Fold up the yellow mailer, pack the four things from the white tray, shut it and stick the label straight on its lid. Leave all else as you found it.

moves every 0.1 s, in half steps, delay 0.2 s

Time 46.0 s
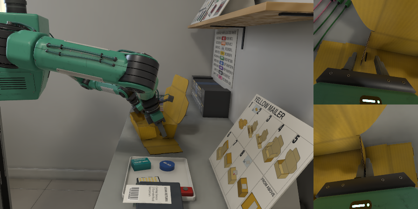C515 R515611528540591511526500404003e491528435 L502611583561577517527500404052e403569640

R498514497499500503490 L498502501501500497494
R498518497 L497504502501500497484
R498520497 L497506502
R501520497 L500508500500500500488
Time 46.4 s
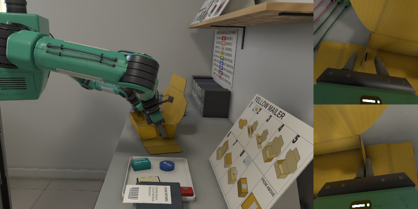C515 R515612528539591511527500404003e491528435 L502611583562577517527500404047e403569640

hold
L501508497499500498487
L500506496501500497500
L500506496501500497489
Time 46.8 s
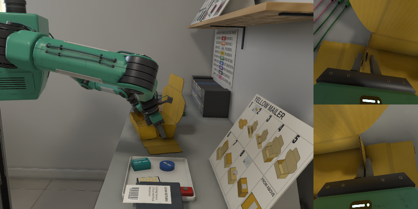C515 R514613528540591511527500404002e490529435 L502611583561577517527500404014e403569640

L501504494
hold
hold
R502518496499500506514 L502506496
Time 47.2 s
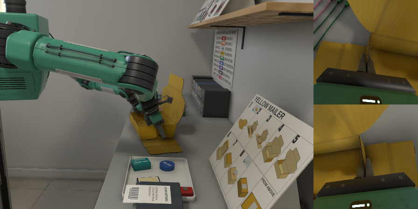C515 R514613528540591511527500404002e490529435 L502611583561577517527500404002e404569640

R501514497499500506510e500502504 L502508496
R500502500499500506510e502496506 L501510497
R497498499499500503500e501494502 L501514497
R494490499
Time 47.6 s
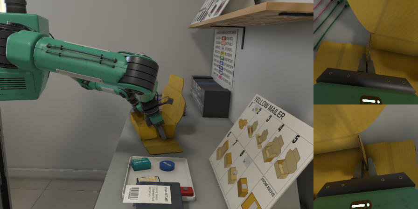C515 R514614528538592510527500404014e491529436 L502611583561577517527500404002e404570639

R488470496 L501516497
R480448491
R469424489e502460480
R466412484499500503491e501446476
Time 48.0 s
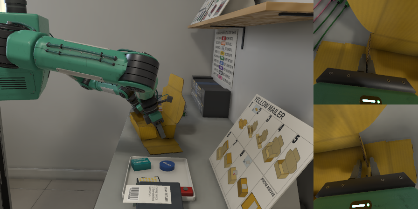C515 R513610527538592511527500404024e491527435 L502611583561577518527500404002e404570639

R476428454497500511500
R494456419495502522493
R517490395492502529500
R536512388490502532500
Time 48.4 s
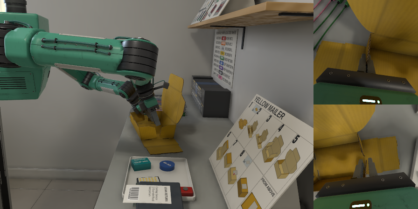C515 R507594517531595509526500403007e489517423 L502611583561577518527500404002e404570639

R548530389491502534500e476502435
R552536399493500530493e481506455
R546548419494500525500
R531560445495500518500
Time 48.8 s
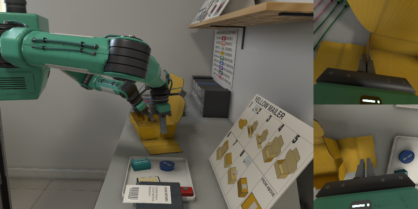C515 R515598497511599503525500403000e485517411 L502611583561577518527500404002e403569639

R518560472496500509500
R507548493
R501526502
R498508501
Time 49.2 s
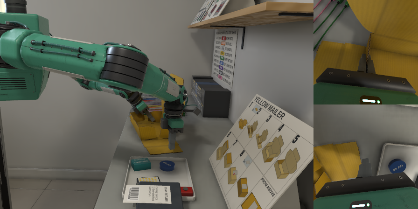C515 R521610487500600501526501403000e483522408 L502611583561577518527500404002e403570640

hold
hold
R504514502
R505524504 L502520499
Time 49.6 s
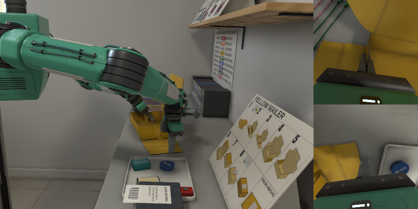C515 R521612488500600500526500403000e484523409 L502611583561577518527500404002e404570639

R501522509
R499510513 L502522499
R496504517
R496502519e508500521 L502524499
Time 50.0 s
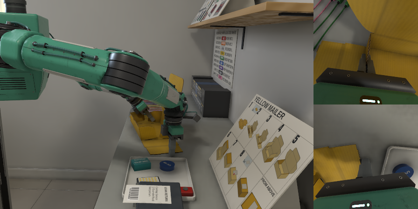C515 R521616489500600500526500403000e484526411 L502611583561577518527500404002e404570639

R495492518e507494515
R497480514e504492507
R496468519508498502500e500492496
R495462522515498505500e495488484
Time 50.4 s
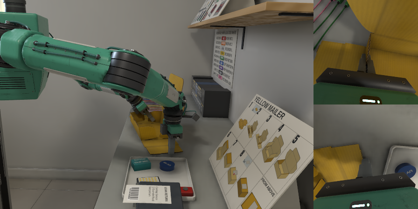C515 R521615490500600499525499403000e485525413 L502611583561577518527501404002e403569639

R494462528520498506500e493494481
R490466532525500506500
R487476544530500507500
R484490550533500508500
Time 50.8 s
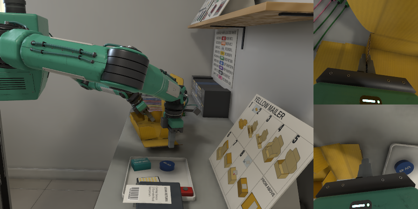C515 R520608492498600508526509404000e484523410 L502611583561577518527501404002e404570639

R483514551534498505500
R486530542532498501500
R492534529526498496500
R496532519518500491500
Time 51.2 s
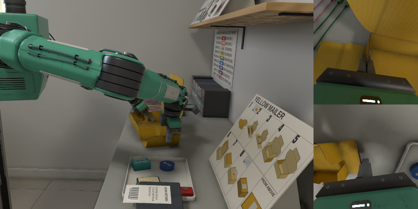C515 R518607501494595530525530408000e482526406 L502611583561577518527501404002e404570639

R496530517510500489500
R493524516504498491500
R491512515505496490500
R491496515510496489516e492496484
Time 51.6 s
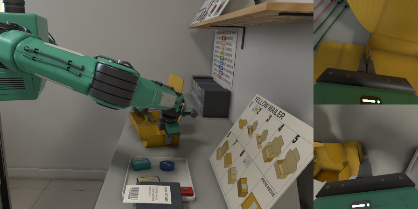C515 R518608503500591541527540412000e479531402 L502611583561577518527501404002e404570639

R489480521516496485500
R492462533525494480528
R496462538526494477500
R496466545526494477518
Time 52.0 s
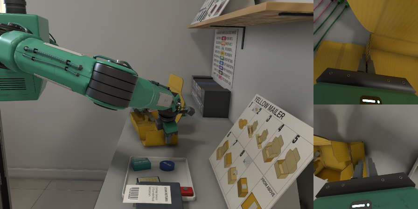C515 R517606506506587548532544416026e478530399 L503611583561577518527501404002e403570640

R490474556526494477500
R482480561526492477503
R481488559518494479500
R484496553507498484500
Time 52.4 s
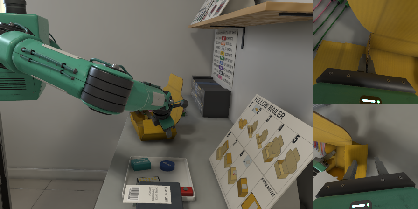C515 R515599517519573566545553428054e475534396 L503611583561577518527501404002e404570639

R487500546495502489500
R487500539486506490491
R488498529476514489500e523508547
R491496520473520487491e525504555
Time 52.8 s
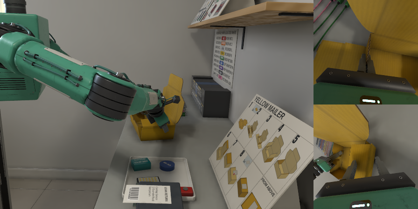C515 R513598525525571566549550429055e477537400 L503611583561577518527501404002e404570639

R493498511480514491500
R498500504491506496491
hold
hold
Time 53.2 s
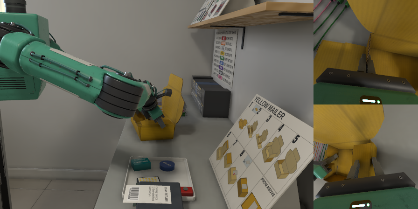C515 R511597529536577552544535418031e481539409 L503611583561577518527501404002e404570639

hold
hold
R491518501479516492500 L501524497499500498507
R484530501459532483497
R488536503455534481500
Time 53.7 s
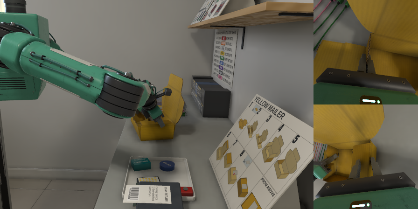C515 R511597529537577552544535417030e481539410 L503611583561577518527501404002e404570639

R498544497463528486497 L499520498
R504550488474518493500e509516556
R507562484486508500500e500518526
R507566481490504504500
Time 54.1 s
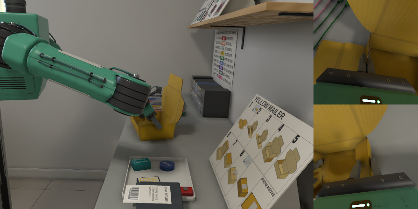C515 R509601530556581519526505404030e486542428 L503612583561577518527500404003e404570639

R507568481 L500518496501500497525
R507566481 L498510497
R507568481488502507497 L492496495
R507570481 L477474491e490494514
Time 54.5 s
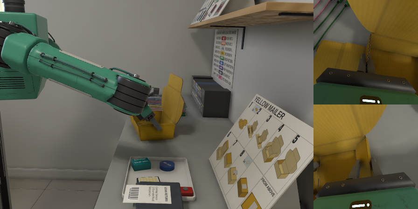C515 R509603530558579519525505403032e486543429 L503612583561577517527500404004e404569639

R505574482 L460454485501500494500e487488520
R504572483489502505497 L445430480e486482523
R503578482 L436422481499500503497e489480521
R503572482490502506497 L449436506495500522500e499466524
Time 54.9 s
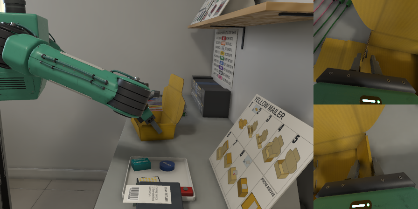C515 R509606530558580518525504403037e485545429 L498607581561577517527500404028e403568641

R503570482 L471460537491502541497
R502558485492500505497 L491482565486504556500
L501498580485504562497
L507514597485502559500
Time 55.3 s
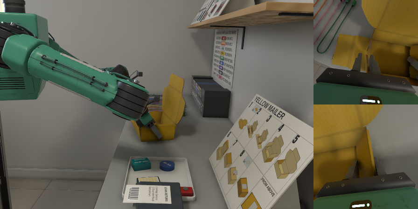C515 R509611529557581516524502403045e485547430 L487594583550585514526500403022e402562646

L509530608488500548497
L508548599492500536500
L505558575494500525497
L502562541498500515500
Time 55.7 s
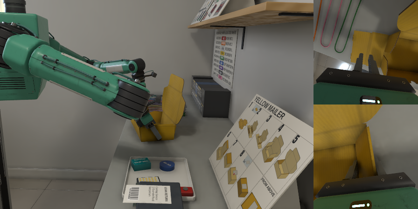C515 R508613529553584514525500403044e485546431 L488598606510600502524500403016e403554650

R509540487 L502554515500500507497
R509528487 L503534501
R509514487505502492497 L502512499502500499497
R510498486
